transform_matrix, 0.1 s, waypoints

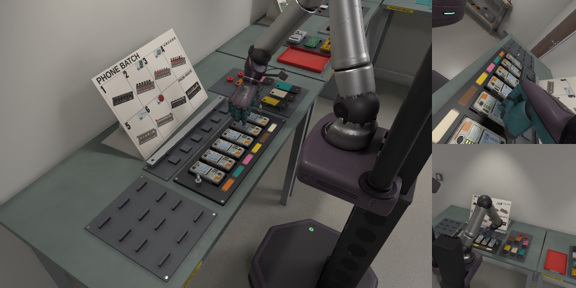R 393 -6 32, 0 0 -100, 0 100 0, 0, tips 21 44 80, 17 49 125, 6 44 74, -10 40 66, -22 39 60. Camera 5 819 737, 39 -64 -67, -85 -52 0
matrix: -1.000 -0.002 0.004 0.393 -0.002 1.000 0.001 -0.006 -0.004 0.001 -1.000 0.032; gripper: 0.000; thumb: 0.021 0.044 0.080; index: 0.017 0.049 0.125; middle: 0.006 0.044 0.074; ring: -0.010 0.040 0.066; little: -0.022 0.039 0.060

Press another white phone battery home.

matrix: -1.000 -0.002 0.004 0.392 -0.002 1.000 0.000 0.007 -0.004 0.000 -1.000 0.043; thumb: 0.021 0.045 0.080; index: 0.017 0.049 0.124
